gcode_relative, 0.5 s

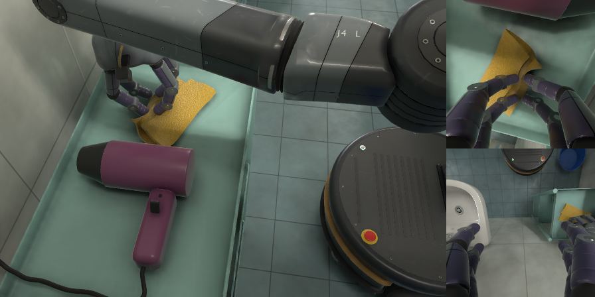R 680 -91 1123, 0 0 -100, 0 100 0, 151, tips 22 -87 176, 22 87 176, -22 87 176, -22 -87 176. L 745 224 828, -11 -2 -99, 98 18 -11, 7, tips 22 14 175, 22 -12 174, -22 -12 174, -22 12 174. Camera 538 698 1356, 9 -58 -81, -99 -15 -1

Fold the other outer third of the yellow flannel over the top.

T2 G91 G1 X7.1 Y0.7 Z1.4 A0.0 B-0.2 C-0.3 S31.5
T2 M100 (thumb) 0.3 6.5 0.3
T2 M100 (index) 0.0 -9.0 0.1
T2 M100 (middle) 0.0 -6.4 -0.1
T2 M100 (ring) 0.0 6.3 0.0
